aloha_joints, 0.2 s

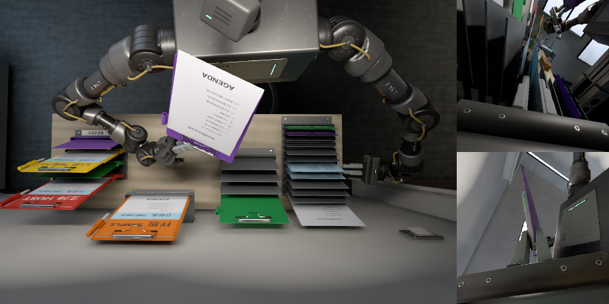R joints 20 61 -61 124 22 59 20, 325 -183 1191, -9 78 62, -73 38 -57, 12. L joints 55 53 -104 49 -23 96 -144, 444 400 921, -8 -99 -7, -96 6 26, 14. Torso joints 831. Base. Camera 391 -56 2106, -4 -1 -100, 6 100 -1
[0.962, 0.931, -1.820, 0.861, -0.404, 1.675, -2.520, 0.13, 0.343, 1.065, -1.063, 2.163, 0.379, 1.026, 0.352, 0.11, 0.831, 0.000, 0.000, 0.000]

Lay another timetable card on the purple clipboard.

[0.950, 0.943, -1.785, 0.923, -0.415, 1.618, -2.526, 0.00, 0.340, 1.061, -1.062, 2.165, 0.384, 1.024, 0.357, 0.00, 0.831, 0.000, 0.000, 0.000]
